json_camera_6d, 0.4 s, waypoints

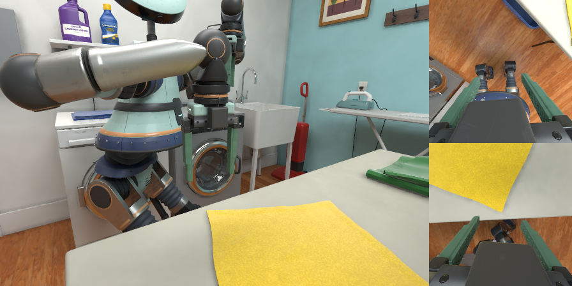R -8 57 455, -1 95 30, -91 11 -39, 80. L 50 -198 739, -2 96 26, -20 26 -95, 80. Camera 1079, 2 -96 -26
{"right": {"position": [-0.008, 0.057, 0.455], "rotation": [0.408, 0.279, -0.869, -0.913, 0.112, -0.393], "gripper": 0.080}, "left": {"position": [0.050, -0.198, 0.739], "rotation": [0.979, 0.071, -0.193, -0.204, 0.255, -0.945], "gripper": 0.080}}

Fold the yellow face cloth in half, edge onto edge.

{"right": {"position": [0.003, 0.072, 0.456], "rotation": [0.364, 0.253, -0.896, -0.931, 0.070, -0.359], "gripper": 0.080}, "left": {"position": [0.050, -0.198, 0.739], "rotation": [0.979, 0.072, -0.192, -0.205, 0.255, -0.945], "gripper": 0.080}}
